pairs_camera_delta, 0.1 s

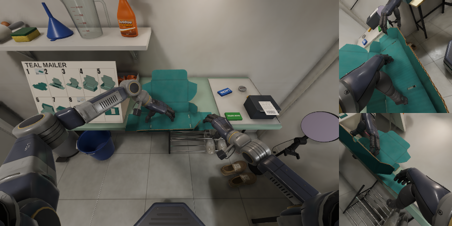R 196 77 665, -21 21 95, -35 -93 13, 62, tips 16 9 124, 21 85 125, 4 85 125, -12 86 121, -27 88 109. L -52 39 695, -4 66 75, -99 6 -10, 96, tips 15 18 119, 21 -115 119, 4 -117 118, -13 -118 115, -28 -115 95. Base. Head 0 49. Camera 562, 0 -66 -75

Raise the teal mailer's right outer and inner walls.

R: position x=+1 y=+6 z=+6 rotation rx=-0.1 ry=-0.1 rz=-0.1 grip=+1 thumb thumb_x=+0 thumb_y=+0 thumb_z=+0 middle middle_x=+0 middle_y=+0 middle_z=+0 ring ring_x=+0 ring_y=-1 ring_z=+0 | L: position x=-7 y=+7 z=+8 rotation rx=-0.1 ry=+0.0 rz=-0.1 thumb thumb_x=+0 thumb_y=+5 thumb_z=-3 index index_x=+0 index_y=-2 index_z=-1 middle middle_x=+0 middle_y=+0 middle_z=+0 ring ring_x=+0 ring_y=+0 ring_z=+0 little little_x=+0 little_y=+0 little_z=+0 | base forward=+0 left=+0 turn_left=+0.0
